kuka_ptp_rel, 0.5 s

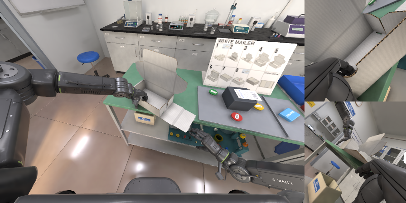R joints 51 83 -118 121 -108 -47 157, 341 -228 728, 55 46 -70, 54 44 72, 81, tips 13 -10 103, 18 88 105, 3 90 105, -11 90 102, -23 85 87. L joints 103 36 -120 106 66 -35 46, 531 64 815, 0 0 -100, -77 64 0, 68, tips 13 2 105, 18 -79 105, 3 -78 105, -10 -79 102, -22 -77 91. Torso joints 607. Base. Head 0 48. Camera 131 -1 1275, 67 0 -75, 0 -100 0

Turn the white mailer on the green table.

R: PTP_REL {A1 0.10, A2 -0.10, A3 0.08, A4 -0.10, A5 0.12, A6 0.19, A7 0.12}
R: GRIP(80.4)
L: PTP_REL {A1 -1.09, A2 -0.21, A3 -0.08, A4 -0.72, A5 -0.87, A6 0.49, A7 0.15}
L: GRIP(45.1)
L: SET_thumb({thumb_x 0.0, thumb_y -8.6, thumb_z 1.4})
L: SET_index({index_x 0.1, index_y 7.7, index_z 0.8})
L: SET_middle({middle_x -0.3, middle_y 4.2, middle_z -0.2})
L: SET_ring({ring_x 0.0, ring_y 8.0, ring_z 0.0})
L: SET_little({little_x 0.1, little_y 7.0, little_z 2.7})
